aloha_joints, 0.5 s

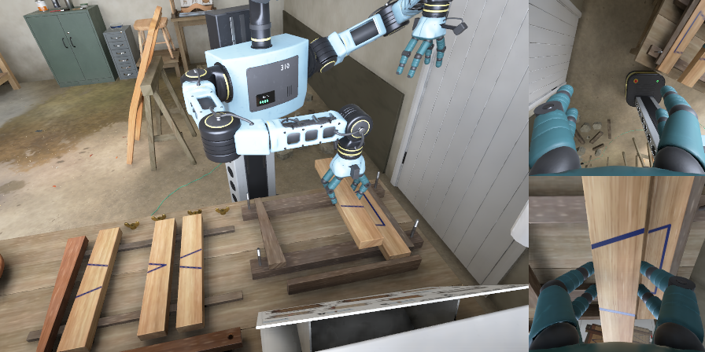R joints 87 19 -89 88 87 -90 2, 478 -22 124, 1 0 -100, 39 92 1, 51, tips 19 -33 130, 19 34 131, -19 34 131, -19 -33 131. L joints 141 68 -107 102 -64 116 -53, 390 338 371, 0 0 -100, 0 -100 0, 112, tips 19 66 131, 19 -66 131, -19 -66 131, -19 66 131. Torso joints 579. Base. Camera 880 -508 676, -68 40 -62, 54 84 -6
[2.454, 1.188, -1.861, 1.787, -1.123, 2.016, -0.917, 1.00, 0.019, 0.066, 0.131, 0.019, -0.066, 0.131, -0.019, -0.066, 0.131, -0.019, 0.066, 0.131, 1.521, 0.327, -1.546, 1.534, 1.514, -1.570, 0.037, 0.46, 0.019, -0.033, 0.130, 0.019, 0.034, 0.131, -0.019, 0.034, 0.131, -0.019, -0.033, 0.131, 0.579, 0.000, 0.000, 0.000]

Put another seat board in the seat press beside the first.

[2.454, 1.188, -1.861, 1.787, -1.123, 2.016, -0.917, 1.00, 0.019, 0.066, 0.131, 0.019, -0.066, 0.131, -0.019, -0.066, 0.131, -0.019, 0.066, 0.131, 1.468, 0.330, -1.577, 1.520, 1.469, -1.523, 0.023, 0.32, 0.019, -0.006, 0.122, 0.019, -0.009, 0.113, -0.019, -0.010, 0.113, -0.019, 0.010, 0.112, 0.579, 0.000, 0.000, 0.000]
